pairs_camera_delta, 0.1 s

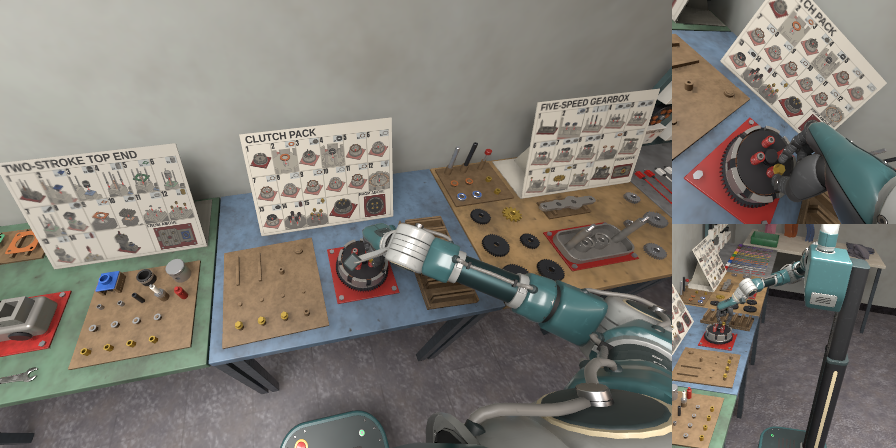R 90 83 720, 2 60 80, -29 -76 57, 9, tips 14 30 125, 16 62 126, 6 45 63, -10 43 56, -22 41 51. Base. Head -11 53. Camera 1528, 0 -60 -80

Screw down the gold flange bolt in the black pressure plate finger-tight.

position x=+0 y=+0 z=-1 rotation rx=-0.6 ry=-14.4 rz=-18.2 grip=+2 thumb thumb_x=+0 thumb_y=-2 thumb_z=+0 index index_x=-1 index_y=+2 index_z=+0 middle middle_x=+0 middle_y=-1 middle_z=+4 ring ring_x=+0 ring_y=-1 ring_z=+5 little little_x=+1 little_y=-2 little_z=+4 | base forward=+0 left=+0 turn_left=+0.0
